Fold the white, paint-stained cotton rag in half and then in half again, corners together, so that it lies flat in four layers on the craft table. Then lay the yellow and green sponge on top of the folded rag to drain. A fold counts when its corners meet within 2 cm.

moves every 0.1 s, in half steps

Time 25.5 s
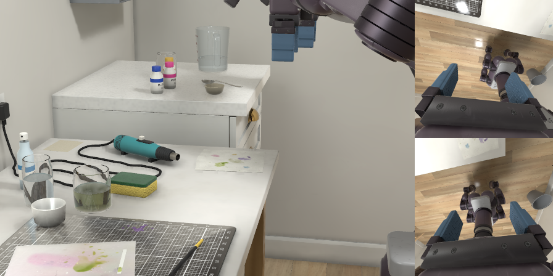C516 R560562666500600500519500598094e560535750 L536553570500600500518501598094e566527492

R500500500500500500460
R486514510500500500460
R464534527500498500460
R445556543
R435570549500498500460
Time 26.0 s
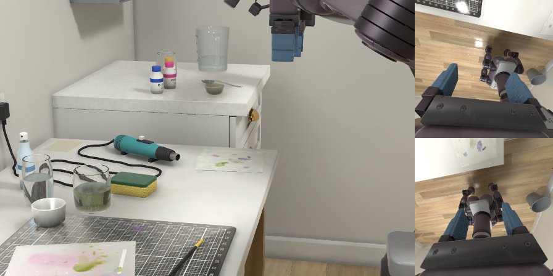C516 R551571672501600500518500598060e564540755 L536553570500600500518501598094e566527492

R435578549500496502473
R437584547500496502500
R441588545
R445594543500496500500
R451598537
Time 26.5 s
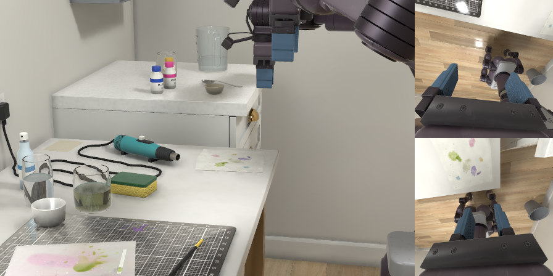C516 R537591683501600500515500599040e571553762 L536553570500600500519501598094e566527492

R455602533500496502500
R460604529
R466608525502496502500e508544498
R474600518e506538494
R480584512e504536494
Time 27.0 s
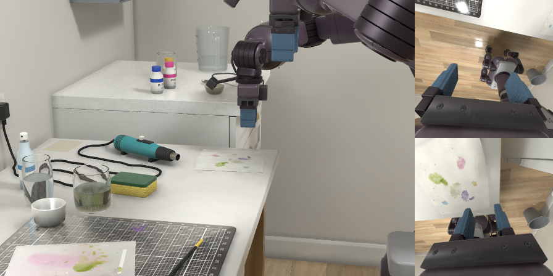C516 R527620691500600501512499599040e574565762 L536552570500600500519501598094e566527492

R488556508
R496526504
hold
hold
R498502500
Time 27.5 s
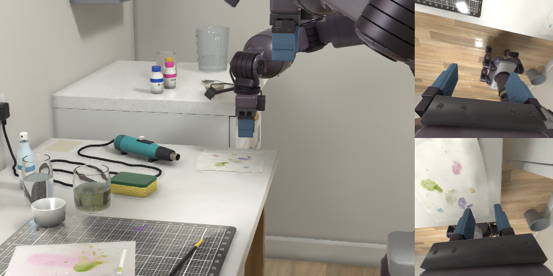C516 R526625691500600500512500599040e575568761 L536552570500600500518501598094e566527492

R488520502
R480536504
R482548504500502500500
R486550504
R492544502
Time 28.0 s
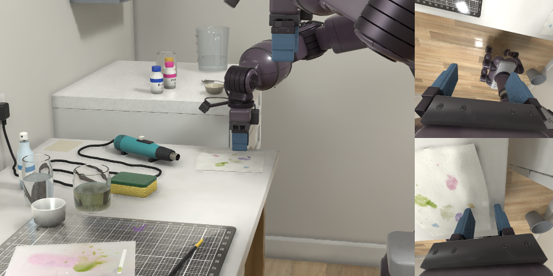C516 R522636692500600500513500599040e574573759 L536553570500600499518501598094e566527492

R496530500
R500516500
hold
hold
hold
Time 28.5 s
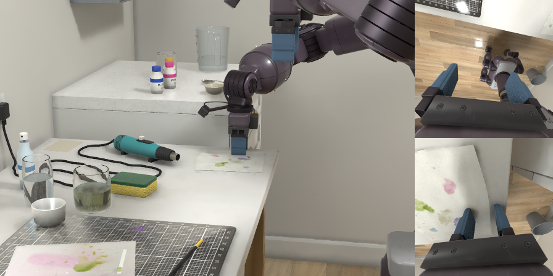C516 R521638692500600500513500599040e574575758 L536553570500600500518501598094e566527492

R502506500502500498497
R500504500
hold
hold
R502504500500500500497
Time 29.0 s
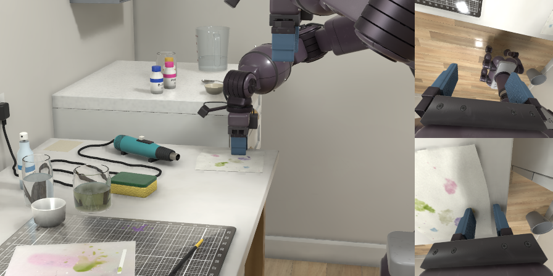C516 R521638692500600500513500599035e574575758 L536553570500600500518501598094e566527492

R502504502500500500497
R502504502502500500497
R502504502502500500497
R500504502500500500497
R500504502500500500497
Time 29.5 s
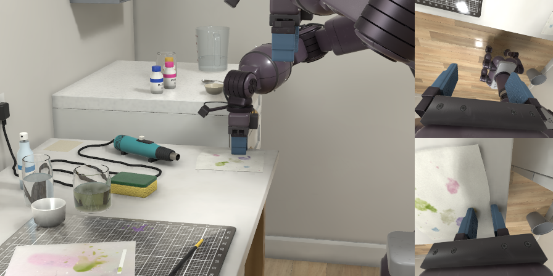C516 R521638692500600499513501599030e574575758 L536553570500600500518501598094e566527492

R502504502502500500497
R502504502502500500497
R502504502502500498497
R500504502502500498497
R500504502500500500497
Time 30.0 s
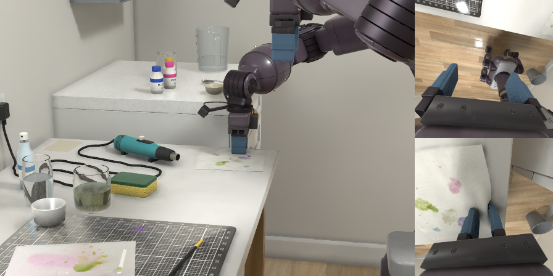C516 R521638692500600500513500599021e574575758 L536553570500600500519501598094e566527492

R500504502500500500497
R502504502500500500495
hold
R502504502502500500495
hold
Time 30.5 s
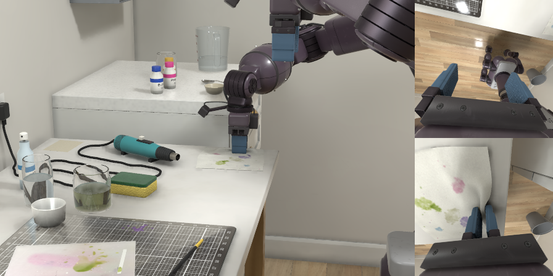C516 R521638692500600500513500599012e574575758 L536552570500600500518501598094e566527492

R500504500502500500497
hold
R500504500500500500497
R500500500
R500484494502500498500
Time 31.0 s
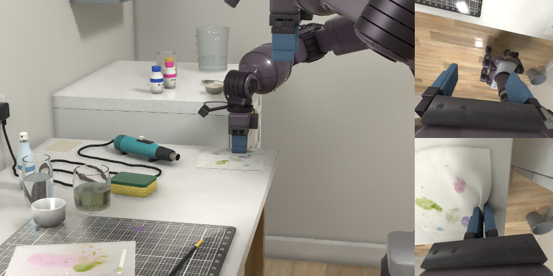C516 R521638692500600500513500599007e574575758 L536553570500600500518501598094e566527492

R500466486506500498500
R498450478516500498500e466472477
R498448472528500498500e447468461
R495454464536500495500
R495462458538500493500
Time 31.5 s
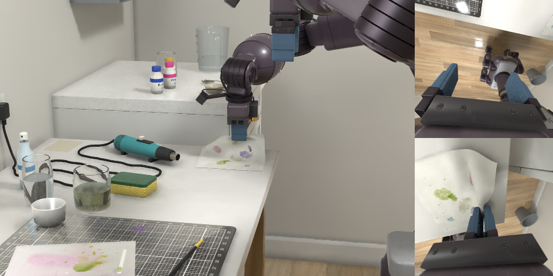C516 R521627686502598518512482598007e564569751 L536553570500600499518501598094e566527492

R493468454536500495500e435478423
R495478448536500495500e433462415
R495492444536500495500e432452405
R491506444534500495500e438452397
R493518448528500496497e450460401
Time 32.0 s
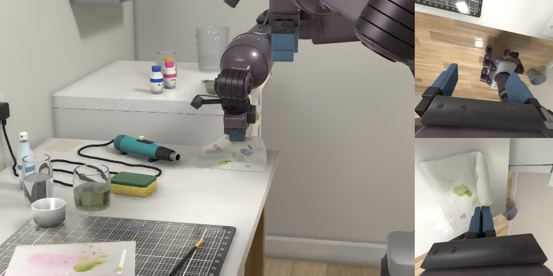C516 R519623671507586551511448585003e547560727 L536553570500600499519501598094e566527492

R493526450520500498500e462468407
R495536452e473478418
R493540456502500500505e483494434
R495540468e491514458
R498534482e498522476
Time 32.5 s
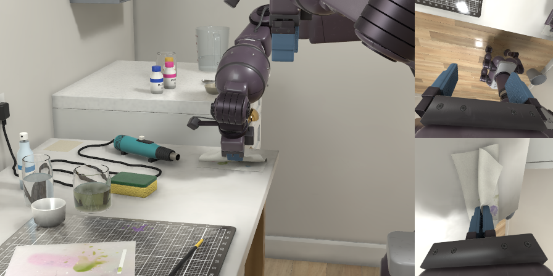C516 R517631661507582557510442581003e540556708 L536553570500600499518501598094e566527492

R500522494
R500506498
hold
hold
hold
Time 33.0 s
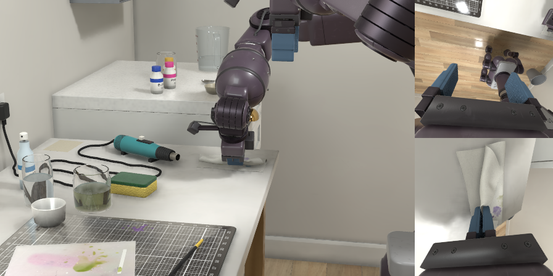C516 R517634660507582557510443581003e540558707 L536552570500600500518501598094e566527492

hold
hold
R500500500500500500521
hold
hold
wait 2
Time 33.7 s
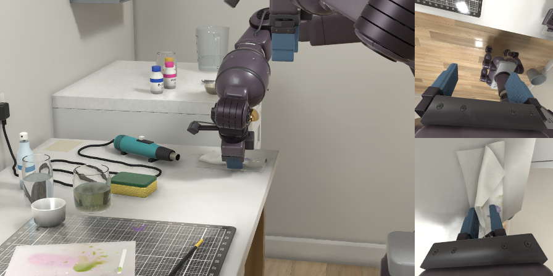C516 R517634660507582557510443581024e540558707 L536553570500600500518501598094e566527492

hold
hold
hold
hold
hold
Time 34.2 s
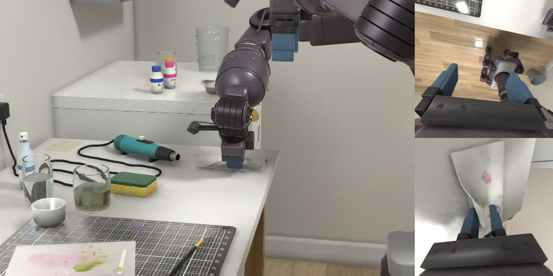C516 R517634660507582557510443581024e540558707 L536553570500600500518501598094e566527492

R498484488
R498470478498500500500
R496466480486500502500
R498476492474500502500
R494480504468500505500
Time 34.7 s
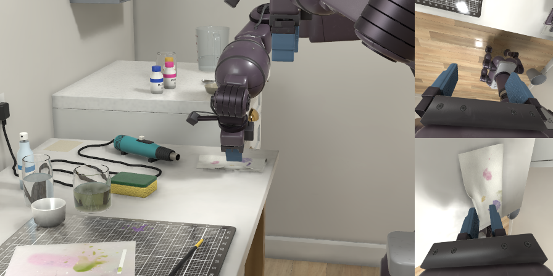C516 R517628657506587549511451586024e541555710 L536552570500600500519500598094e566527492

R494484510468500505500
R494486514468500505500
R494490520466500505500e523494568
R494492522466500505500
R494492522468500505500
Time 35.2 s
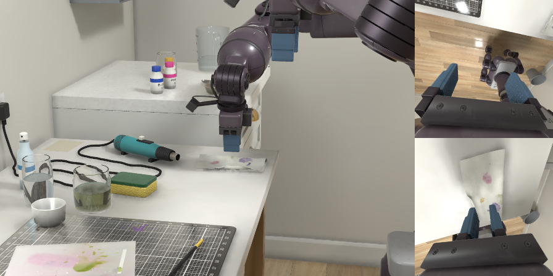C516 R515625660503597523512476596024e546554727 L536553570500600500519500598094e566527492

R494492520468500505500
R494494520470500503500
R496496514480500502500
hold
hold
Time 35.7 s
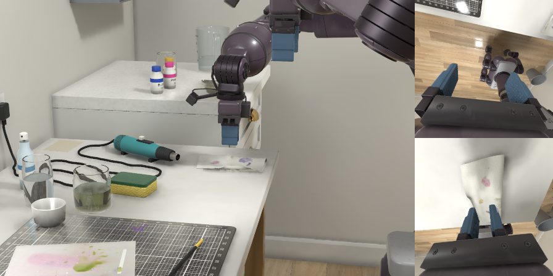C516 R514623665500600500513500599024e552555739 L536552570500600500518501598094e566527492

hold
R494502502500516500508
R488502502500532500500
R486502502500538498500
R488502502500538500500e496500496
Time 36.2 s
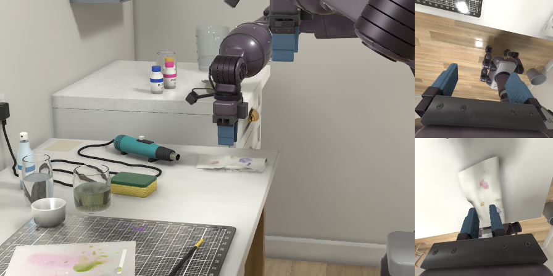C516 R512623665500600500530500595024e552556738 L536553570500600500518501598094e566527492

R488500502500540500500e496498496
R486500502500540500500
R486502502500538500500
R486502504500538500500
R486500502500538500500
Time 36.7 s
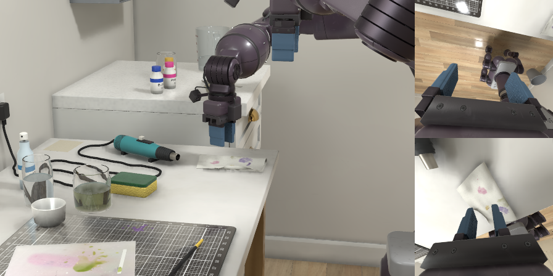C516 R509624666500600500562500578032e552557737 L536552570500600499518501598094e566527492

R486500502500538500500
R486502502500538500500
R486502504500540500500e498500496
R488502502500538500500e498498496
R486500502500538502500
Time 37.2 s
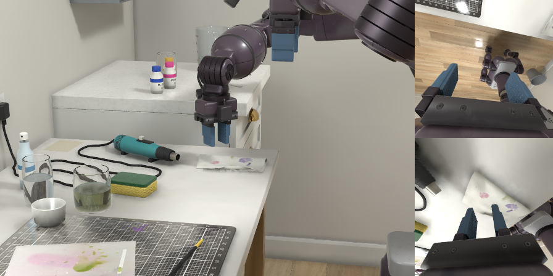C516 R505624666501600500586499552032e551558736 L536552570500600500518501598094e566527492

R486502502500538502500
R486502502500538500500
R488502502500538500500
R488500502500538500500
R488502502500538500500
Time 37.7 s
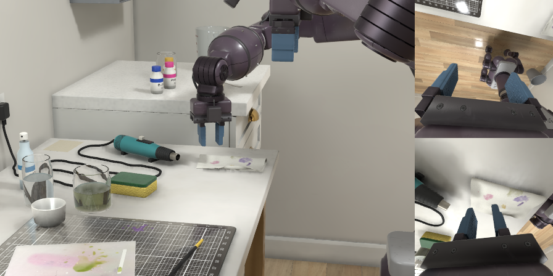C516 R502624667500600500598500519032e551560735 L536553570500600500518501598094e566527492

R486502502500540500500e496500494
R486502502500540500500e496498496
R486500502500536500500
R492500502500522500500
hold
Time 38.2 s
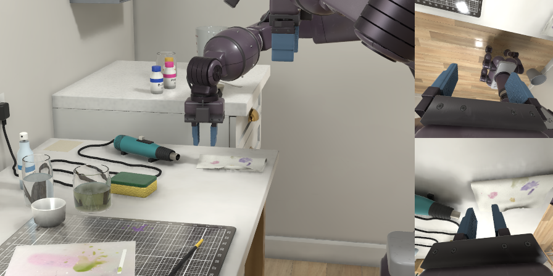C516 R498625667500600500599500487032e550560734 L536553570500600500518501598094e566527492

hold
R494520504500502500500
R488540506500504500500
R488554506500506500500
R490550504
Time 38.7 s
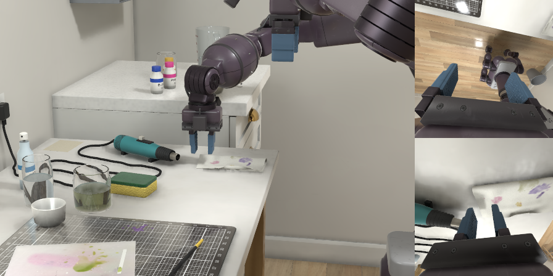C516 R496632668500600500599500484032e550564732 L536553570500600499519501598094e566527492

R494542502
R498530500
hold
R500504502
hold
hold
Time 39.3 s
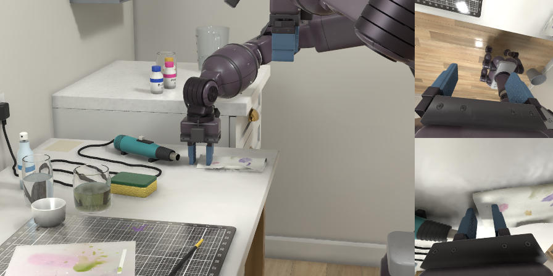C516 R496638669500600500599500484032e550568731 L536553570500600500518501598094e566527492

R500504502500502500497
hold
hold
hold
hold
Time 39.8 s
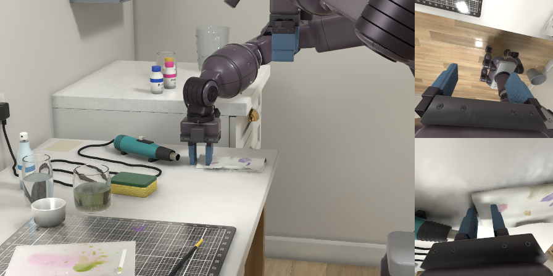C516 R496638669500600500599500483029e550568731 L536553570500600500518501598094e566527492

R500504500500500500497
hold
R498504502502500502497
hold
R500504500500500500497
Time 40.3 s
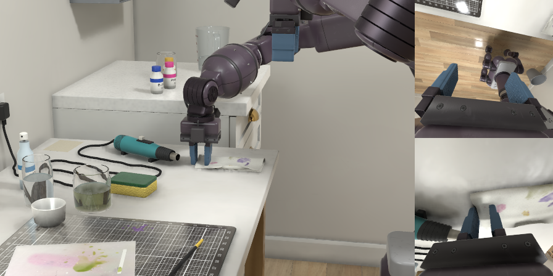C516 R496638669500600500599500483023e550568731 L536553570500600500518501598094e566527492

hold
R500504502500500500497
hold
R500504502500500500497
hold
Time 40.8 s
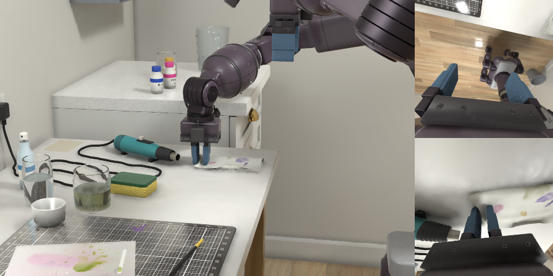C516 R496638669500600499599499483015e550568731 L536553570500600500518501598094e566527492

R498504502502500502497
hold
R500504500500500500497
hold
R500504502500500500497
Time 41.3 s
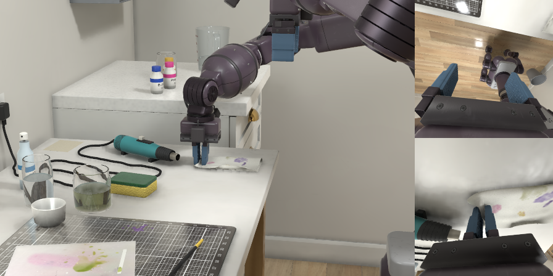C516 R496638669500600500599500483005e550568731 L536553570500600499518501598094e566527492

hold
hold
hold
R500504500500500500497
hold
hold
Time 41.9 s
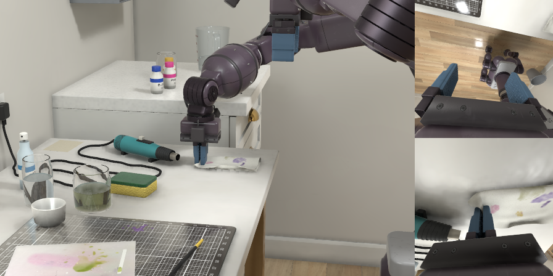C516 R496638669500600499599500483003e550568731 L536552570500600500518501598094e566527492

R508484500502500500505e500484504
R516464498e500472514
R522446496502500510500e504464524
R530446493502500518500
R536450493504500524500
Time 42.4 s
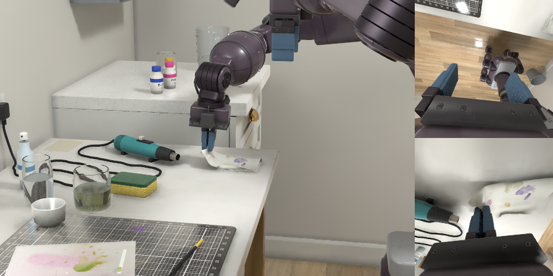C516 R501627668491600502598510483004e551562736 L536552570500600500518501598094e566527492

R540458491506500526500
R542472491506500526500e516506524
R542484491504500522500e530570521
R544494493504500520500e544618515
R548502493504500524500e552632503
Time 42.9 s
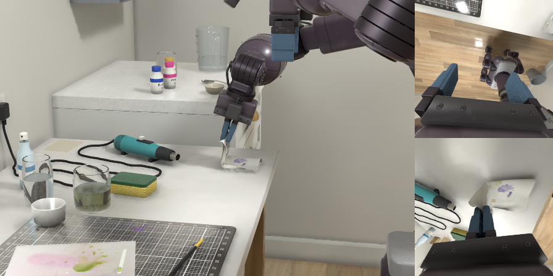C516 R513621665469595506594531485004e558571742 L536553570500600500518500598094e566527492

R552510491506500528500e556624495
R554524489507502530500e556612489
R552534491506502528500e556596487
R548540491506500526500e558586487
R542540491506500522500e558578485
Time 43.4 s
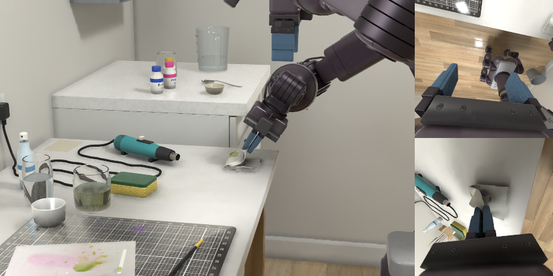C516 R526628663446584510583555487003e573599740 L536552570500600500518500598094e566527492

R532542493e554568485
R518536496e542550487
R506520498e524526494
hold
R500502500
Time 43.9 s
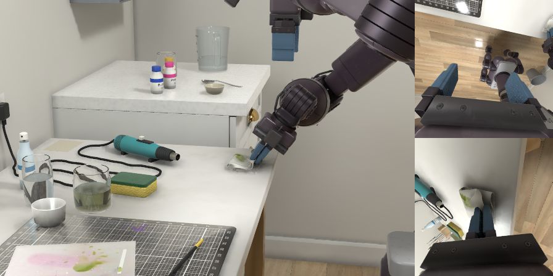C516 R529633662444582511581557487003e582609738 L536552570500600500518501598094e566527492

hold
hold
R500500500500500500521
hold
hold
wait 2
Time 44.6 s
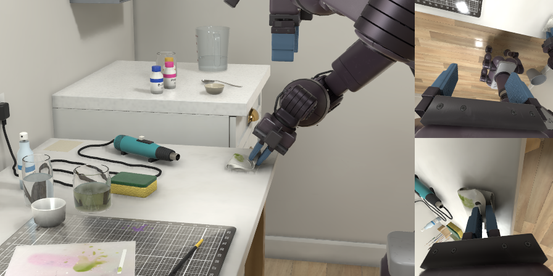C516 R529634662444582511581557487019e582610738 L536553570500600500518501598094e566527492

hold
hold
hold
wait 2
R512480498e506510496 L474512516500502500491
R522458496500498500500 L447526537500504500500e423556537
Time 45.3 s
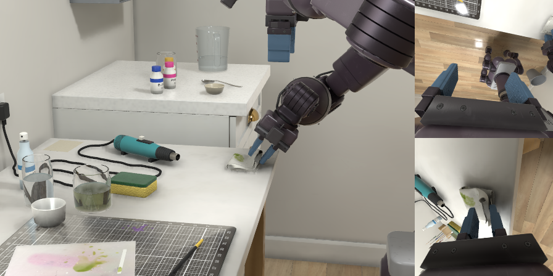C516 R531631662444582511581557487024e582610737 L532554573500600500519500598094e563530493

R524440496500492494500 L423538551500506500500e415546549
R518424498502486486500 L417538555500506500500e423528555
R516418506504480482500 L417538559500506502500e429520557
R510420516504478480500 L413542559500506502500e433526559
R509426534504478480500 L411544560500506500500e439524559
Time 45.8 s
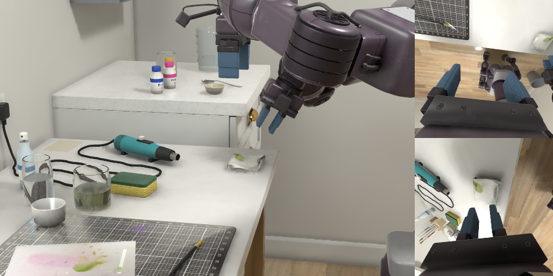C516 R535611664454589505589546501024e576603738 L510565587500600499524500597085e542539508

R509432548502478480500 L413544557500506500500e445518561
R511442562502476480500e505440562 L417548555500506502500e451524561
R513450568504476482500e507406584 L419556555e455534563
R513454574504478482500e518382596 L421564553502504502500
R513454576504478480500e531390587 L425568549502506502500
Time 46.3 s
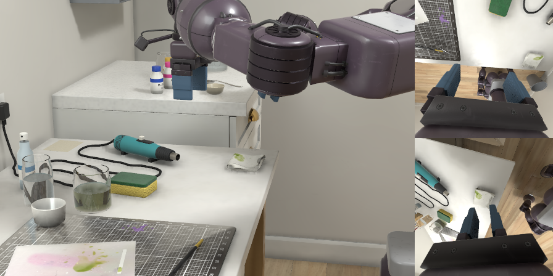C516 R538597681469595500593530522024e577583756 L489579602500600500529500596085e529547525

R515456578504478480500e543396577 L431574545500506502500
R515458578504478480500e551410567 L433582543500506502500
R513458578502478480500e555428555 L439588539502506502500
R515456578502476480500 L445592535502506500500
R515456576504476480500 L449594531502506500500
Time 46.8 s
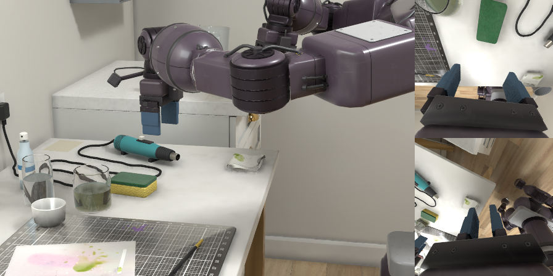C516 R543585701487599498590512542024e590561773 L472602612501600500534500594085e522558540

R515458576504478480500 L454596529500504502500
R513464568504480482500 L464588523
R511470558504484486500e536454517 L474572516
R507482532502490492500e522466510 L484540506
hold
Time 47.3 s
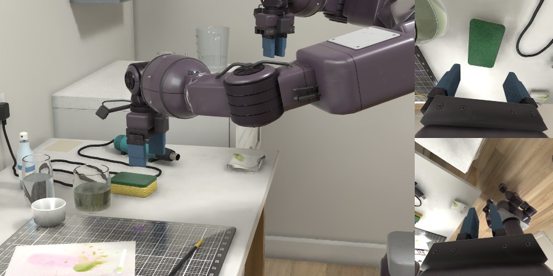C516 R545577715500600500584500555024e600549779 L465619617500600500536500593085e521567551

R502500500 L498502498
R500502500
hold
hold
hold
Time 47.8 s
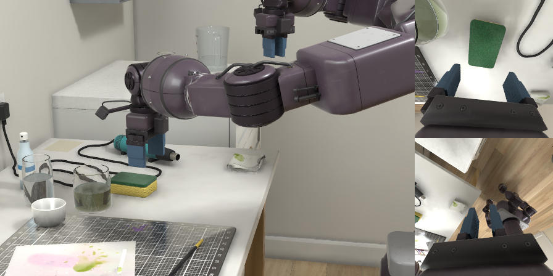C516 R545578715500600500584500555024e601549779 L465619617500600500535500593085e521567551

L500498498
hold
hold
R498500500
hold
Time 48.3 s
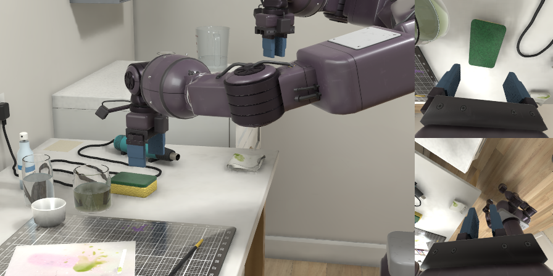C516 R545578715500600500584500555024e600549779 L465619616500600500535500594085e521567551

L488510502
L468524507
L458542511500498500500
L462556511
L474560506
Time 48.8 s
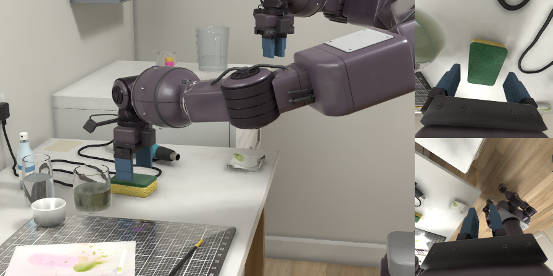C516 R545578715500600500584500555024e600549779 L457629618500600500535500594085e520570559

L488554502
L496540500
L500520500
hold
hold
